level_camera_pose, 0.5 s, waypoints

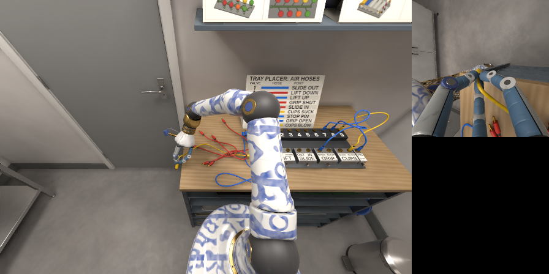R -129 668 418, -34 82 -46, 45 57 68, 4, tips 0 -13 150, 8 3 147, -9 2 147. Base. Head 0 50. Camera 733, 0 77 64, 100 0 0
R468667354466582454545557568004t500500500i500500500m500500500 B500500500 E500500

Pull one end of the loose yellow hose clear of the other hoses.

R477670348499582443501557582000t500504498i499500500m504493496
